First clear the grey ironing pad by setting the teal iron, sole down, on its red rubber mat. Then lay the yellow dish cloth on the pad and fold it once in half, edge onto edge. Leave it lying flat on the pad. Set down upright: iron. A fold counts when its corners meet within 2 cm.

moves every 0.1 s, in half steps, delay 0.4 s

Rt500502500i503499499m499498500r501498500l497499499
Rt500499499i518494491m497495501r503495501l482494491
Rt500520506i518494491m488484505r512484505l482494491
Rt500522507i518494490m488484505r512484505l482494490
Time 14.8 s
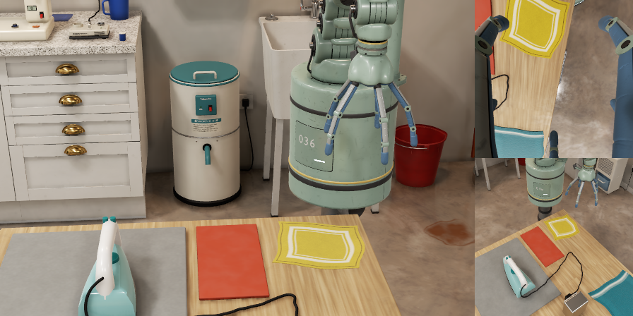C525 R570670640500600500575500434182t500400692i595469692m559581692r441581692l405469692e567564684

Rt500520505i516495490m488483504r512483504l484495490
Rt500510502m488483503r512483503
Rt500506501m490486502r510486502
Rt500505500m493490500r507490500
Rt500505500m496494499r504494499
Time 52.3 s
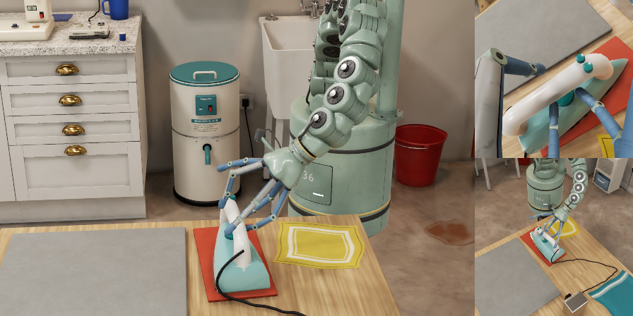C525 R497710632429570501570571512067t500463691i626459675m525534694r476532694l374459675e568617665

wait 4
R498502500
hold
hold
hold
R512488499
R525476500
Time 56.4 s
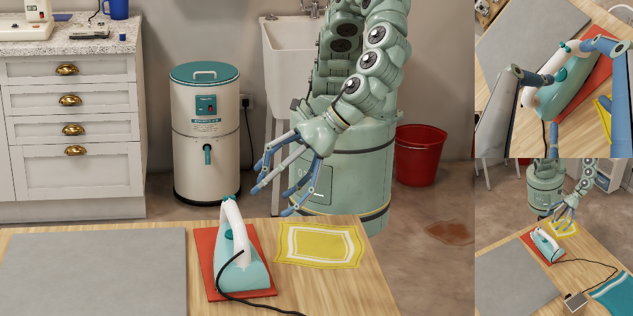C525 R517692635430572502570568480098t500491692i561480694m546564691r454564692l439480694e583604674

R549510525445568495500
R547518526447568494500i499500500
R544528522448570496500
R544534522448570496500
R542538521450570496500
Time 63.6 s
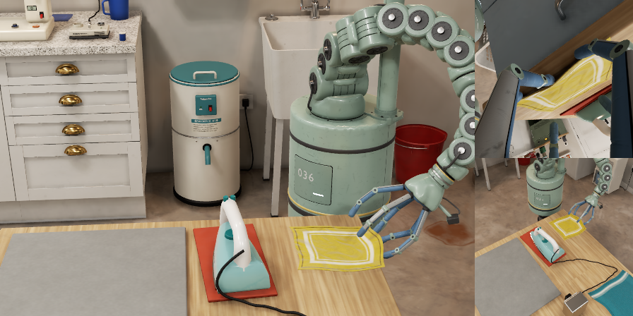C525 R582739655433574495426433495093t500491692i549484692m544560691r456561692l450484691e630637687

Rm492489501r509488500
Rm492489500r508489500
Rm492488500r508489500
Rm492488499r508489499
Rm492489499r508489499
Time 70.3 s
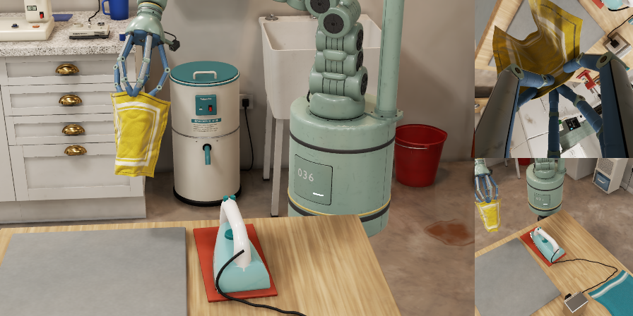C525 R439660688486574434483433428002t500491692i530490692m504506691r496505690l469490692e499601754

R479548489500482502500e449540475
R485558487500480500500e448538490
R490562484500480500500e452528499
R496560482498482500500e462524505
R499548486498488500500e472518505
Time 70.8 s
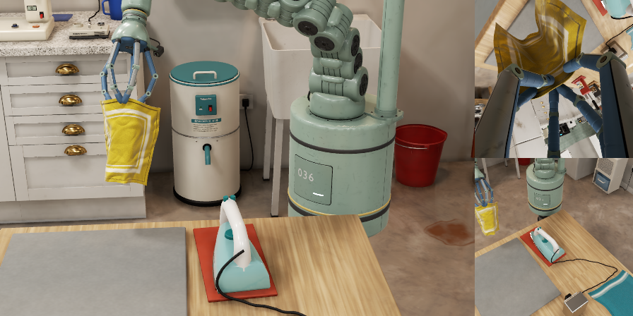C525 R433666688493575434493434426002t500491692i530490692m504506691r496505690l469490692e488610742

R501530494500492500500e487506505
hold
hold
hold
R500500498
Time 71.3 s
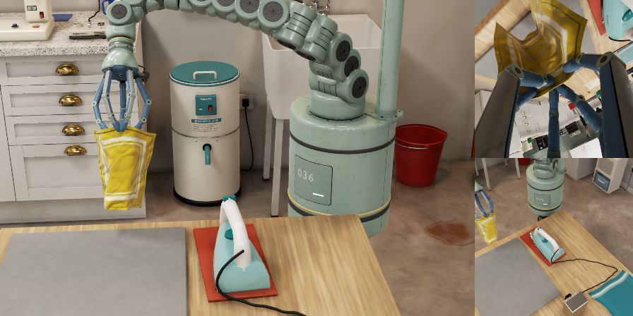C525 R431682684505575433504433426002t500491692i530490692m504506691r496505690l469490692e478616742

hold
hold
hold
hold
hold
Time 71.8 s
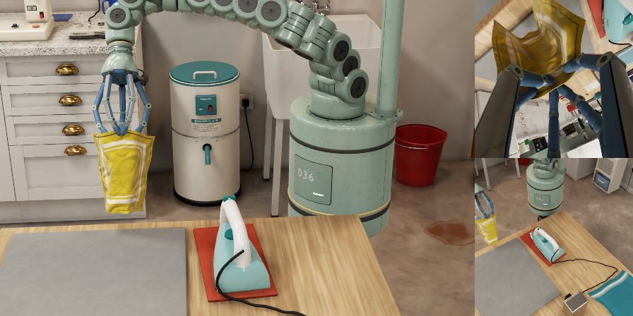C525 R431682683505575434505434425002t500491692i530490692m504506691r496505690l469490692e478615742

hold
hold
hold
hold
hold
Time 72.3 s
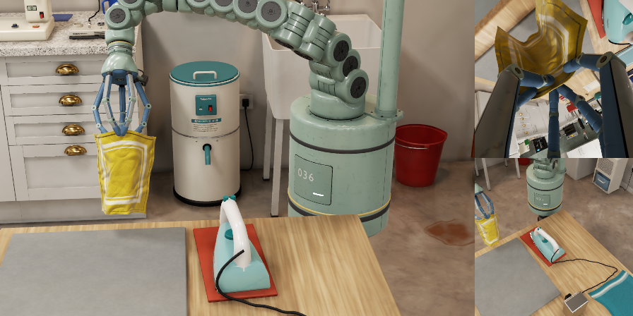C525 R431682683505575434505434425002t500491692i530490692m504506691r496505690l469490692e478615742

hold
hold
hold
hold
hold
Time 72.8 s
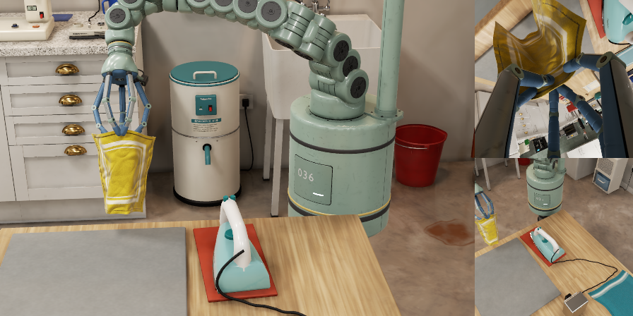C525 R431682683505575434505434425002t500491692i530490692m504506691r496505690l469490692e478615742

hold
hold
hold
hold
hold
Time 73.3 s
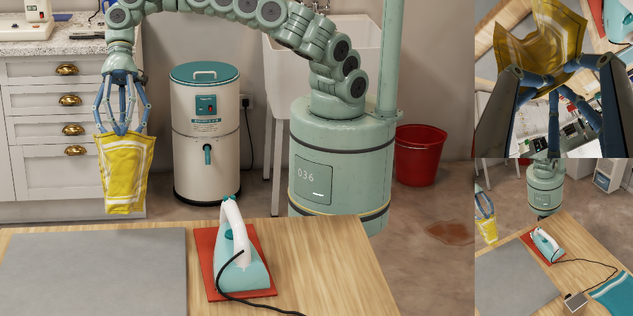C525 R431682683505575434505434425002t500491692i530490692m504506691r496505690l469490692e478615742

hold
hold
hold
hold
hold
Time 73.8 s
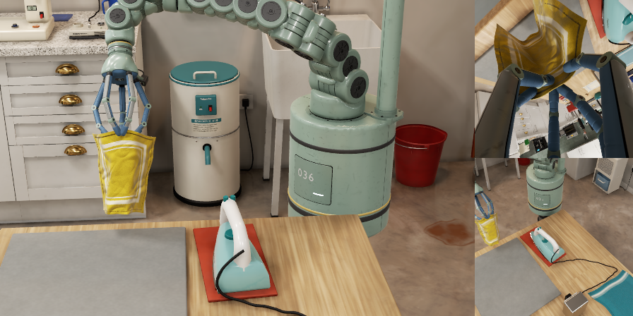C525 R431682683505575434505434425002t500491692i530490692m504506691r496505690l469490692e478615742

hold
hold
hold
hold
hold
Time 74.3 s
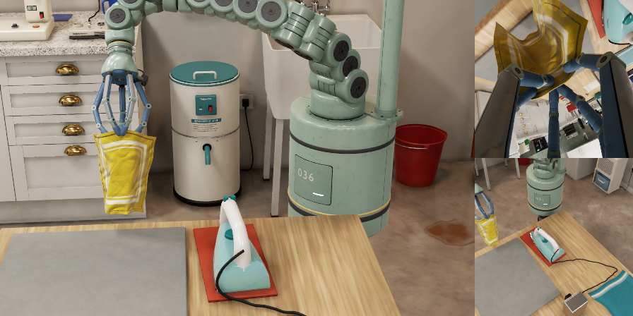C525 R431682683505575434505434425002t500491692i530490692m504506691r496505690l469490692e478615742

hold
hold
R501514494
R501532485
R503546479
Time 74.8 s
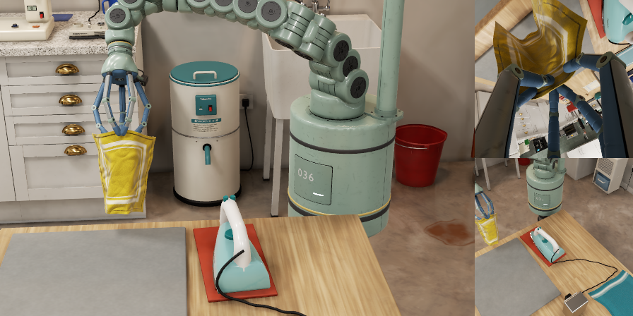C525 R431682683505575434505434425002t500491692i530490692m504506691r496505690l469490692e478615742

R504552474
R502550467498500500500
R502546458
R505536452
R503526446
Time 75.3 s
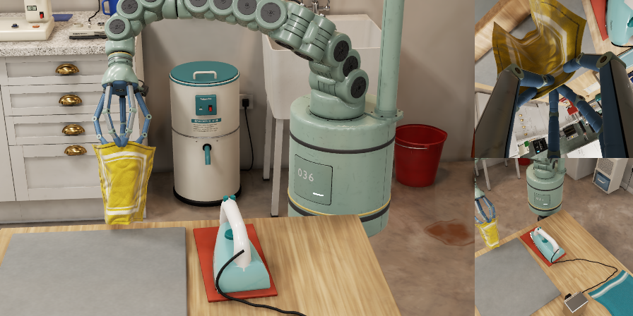C525 R432691679505575434505433426002t500491692i530490692m504506691r496505690l469490692e477619740

R505522443
R505522441498502500500
R503524444496502501500
R503526446
R505530445498500500500
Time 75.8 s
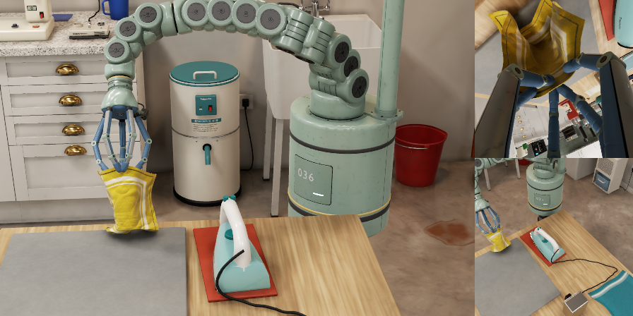C525 R433701666506574433505433426002t500491692i530490692m504506691r496505690l469490692e476625731

R505532445498500500500
R502532448496502501500
R502532448496502501500
R504534450496500501500
R504534450496500499500
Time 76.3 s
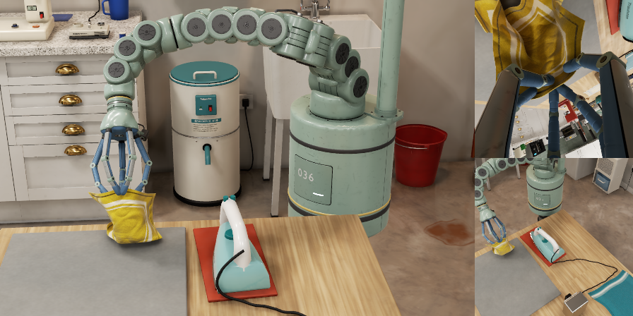C525 R434708650506573432505431427002t500491692i530490692m504506691r496505690l469490692e475632720

R505532452
R504532456496500501500
R502528458494502501500
R501526463494502501500
R504526464
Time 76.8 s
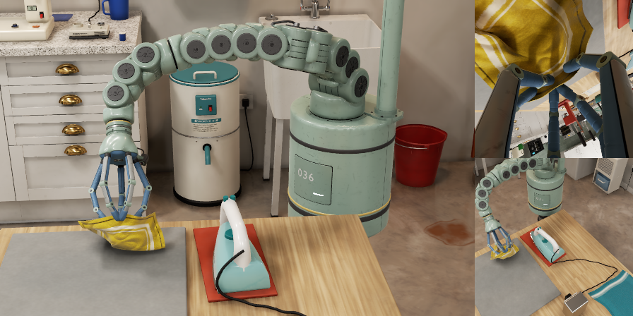C525 R435717636506571429504429430002t500491692i530490692m504506691r497505690l469490692e475641710

R502528465496500501500
R502526467
R501526469496502499500
R501524469496502499500
R501522469494500501500
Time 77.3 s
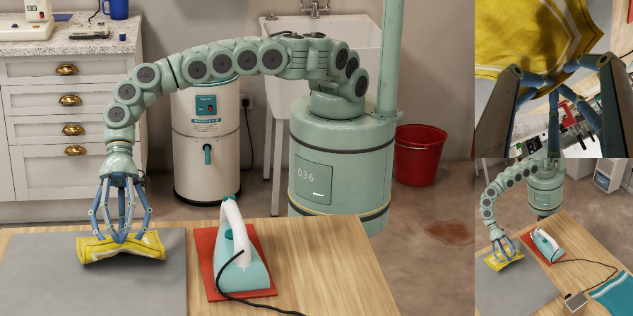C525 R436724626506568427505427432002t500491692i530490692m504506691r497505690l469490692e475650703

R503520470
R503522477496500501500
R501514487498502499500
hold
hold
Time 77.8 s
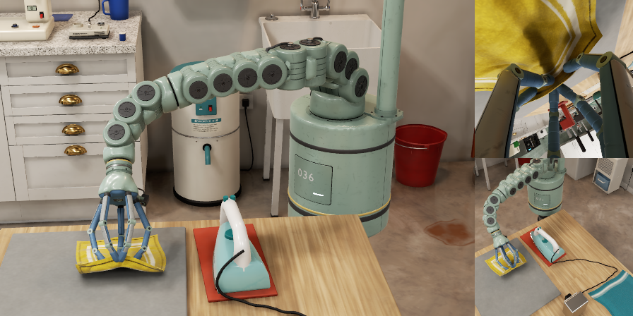C525 R436731617506565424505424435002t500491692i530490692m504506691r497505690l469490692e475660698

hold
hold
Ri507498500m503504501r496506502l494498500
Ri513496500m505507499r495507499l487496500
Ri513496500m507510502r493510502l487496500
Ri513496500m508512503r492511503l487496500
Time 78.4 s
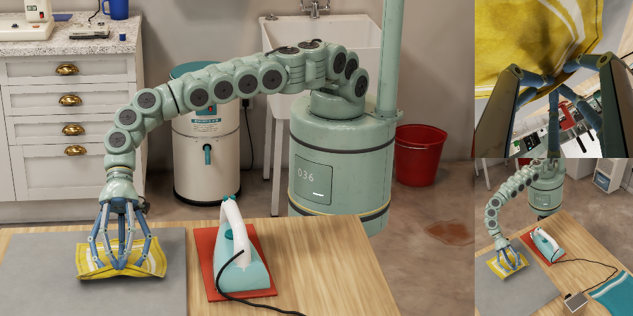C525 R436732615505564424504423436002t500491692i530490692m504506691r497505690l469490692e475662697

Rm509513503r491513503
Ri505498499m508511501r492511501
Rm508511500r492511500
Rm508511500r492511500
Rm508511500r492511500
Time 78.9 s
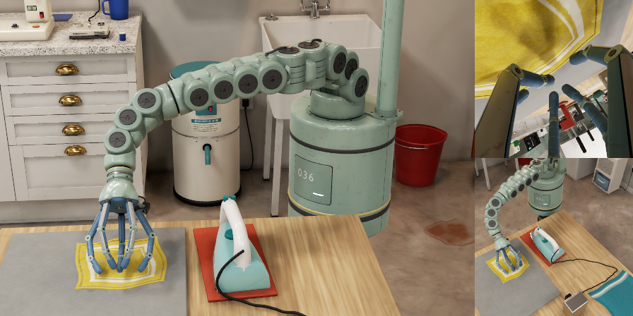C525 R436732615505564424504423436024t500491692i547485692m514519693r487518693l453485692e475662697

Rm508511500r492512500
Rm508511499r492512499
Rm508511499r492511499
R500498498m507510498r492511498
R501486496
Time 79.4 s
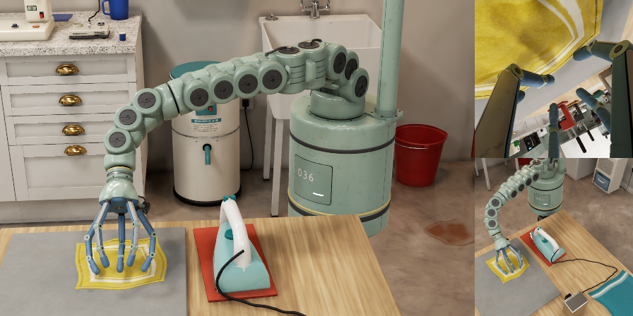C525 R436732615505564424504423436054t500491692i550484691m527537694r474536693l450484692e475662697

R501470496
R499454504504500501500
R499448521511500502500
R498444544516500500500
R495446565521500501500
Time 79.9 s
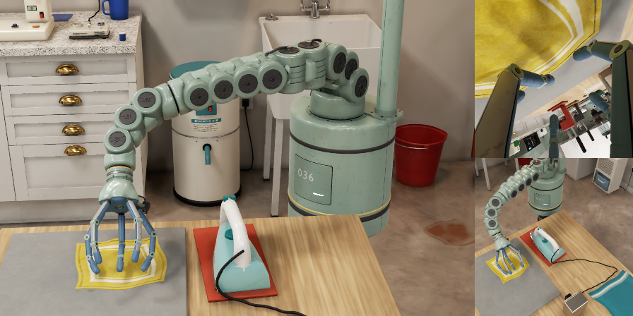C525 R436730615505564424504423436079t500491692i550484691m538552692r462552691l450484692e475659697

R490458578523498501500
R491470584521498501500
R492488588518500500500
R495502592515500501500
R493514592513498501500
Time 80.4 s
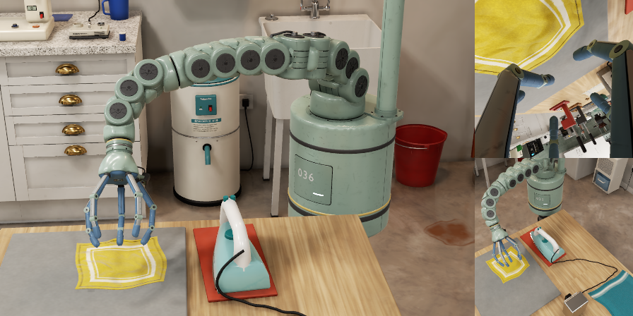C525 R436717626504573432505432427080t500491692i550484691m538552692r462553691l450484692e476640702

R490516589510498500500
R492522588510500500500
R494522586510500500500
R494516579508500500500
R494514569508500500500
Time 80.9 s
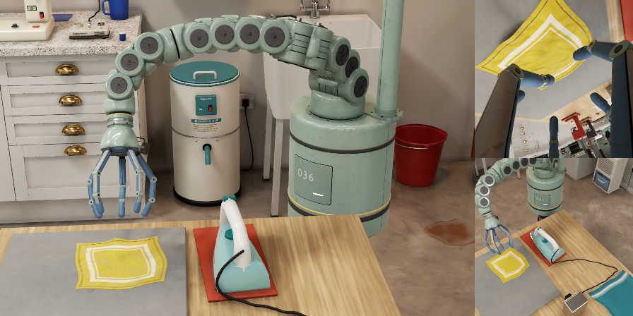C525 R434716651503582443506443418080t500491692i550484691m538552692r462553691l450484692e476632715

R496512550
R498510535504500499500
R498506519504500499500
hold
hold
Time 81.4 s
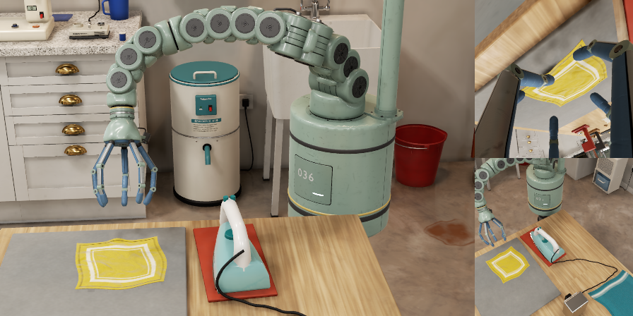C525 R432721672503586449506449414080t500491692i550484691m538552692r462553691l450484692e474630726

hold
R500502484498498500500
R499506463496496499500
R497510443491494498500
R495512429490494500500
